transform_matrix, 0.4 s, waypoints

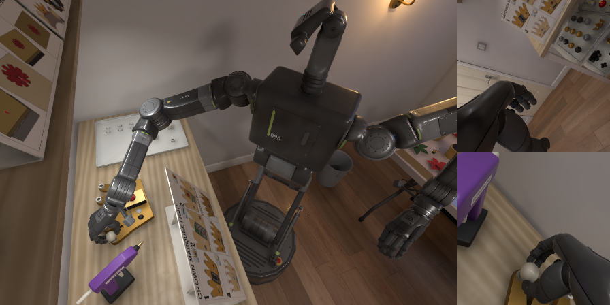R 565 -399 61, 0 1 -100, 92 -39 0, 27, tips 15 26 125, 24 68 126, 6 67 126, -10 40 61, -21 40 55. L 113 434 162, 36 27 -89, -77 63 -11, 60, tips 15 -9 124, 21 -84 125, 4 -84 125, -12 -85 122, -27 -84 111. Base. Camera 632 90 896, -58 -31 -75, -53 85 5
right matrix: 0.391 0.920 -0.002 0.565 0.920 -0.391 0.006 -0.399 0.004 -0.004 -1.000 0.061; gripper: 0.027; thumb: 0.015 0.026 0.125; index: 0.024 0.068 0.126; middle: 0.006 0.067 0.126; ring: -0.010 0.040 0.061; little: -0.021 0.040 0.055
left matrix: -0.532 -0.769 0.355 0.113 -0.728 0.629 0.272 0.434 -0.433 -0.114 -0.894 0.162; gripper: 0.060; thumb: 0.015 -0.009 0.124; index: 0.021 -0.084 0.125; middle: 0.004 -0.084 0.125; ring: -0.012 -0.085 0.122; little: -0.027 -0.084 0.111
base: 0.000 0.000 0.000

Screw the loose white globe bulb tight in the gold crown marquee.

right matrix: 0.932 0.361 0.001 0.566 0.361 -0.932 -0.002 -0.399 0.000 0.002 -1.000 0.062; gripper: 0.013; thumb: 0.017 0.045 0.120; index: 0.023 0.059 0.124; middle: 0.006 0.058 0.123; ring: -0.010 0.041 0.058; little: -0.021 0.040 0.053
left matrix: -0.532 -0.769 0.355 0.114 -0.728 0.629 0.272 0.434 -0.433 -0.114 -0.894 0.162; gripper: 0.059; index: 0.021 -0.084 0.126; ring: -0.012 -0.086 0.122; little: -0.028 -0.087 0.109
base: 0.000 -0.001 0.000
